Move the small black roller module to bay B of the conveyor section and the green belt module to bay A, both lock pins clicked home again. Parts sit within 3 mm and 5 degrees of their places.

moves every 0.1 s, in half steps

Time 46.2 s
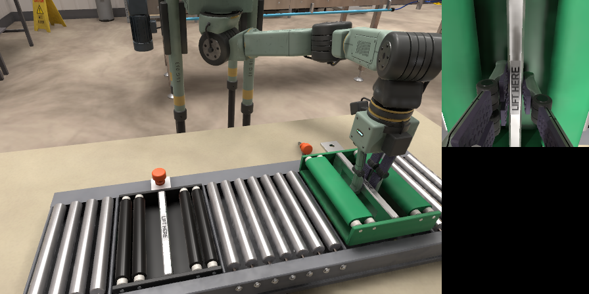C535 R567600361500600500402500479013e569558449

R500524500
R498530501
R498530501
R501520502
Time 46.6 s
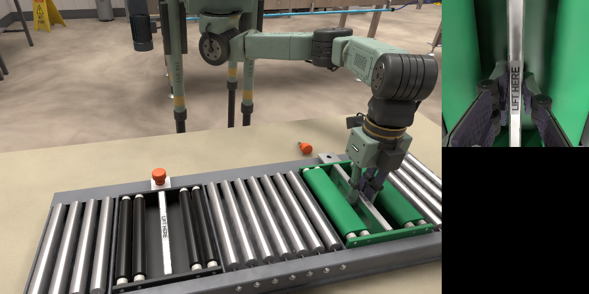C535 R567606361500600500402500479013e570562450

R499508503
hold
hold
R500494500
hold
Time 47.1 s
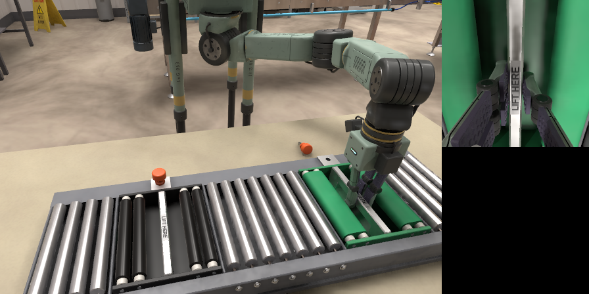C535 R567608361500600500402500479013e571563450

R500500500500500500521
hold
hold
hold
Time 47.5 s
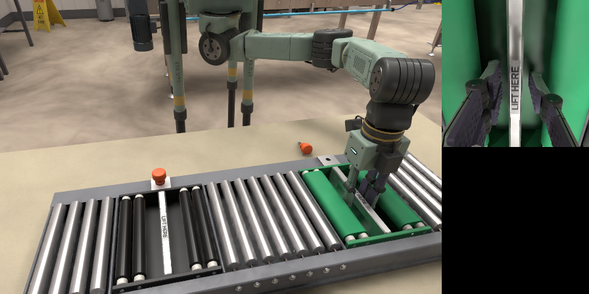C535 R567608361500600500402500479034e570563450

hold
hold
R501486502
R501458502
R497434515503500501500
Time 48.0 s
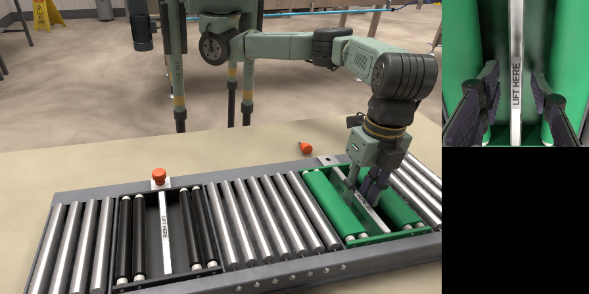C535 R567606361500600500402500479035e570561450

R489424544507500501500
R486438573510500502500e520456546
R481464596513500502500e532460565
R478490609516500505500e536478574
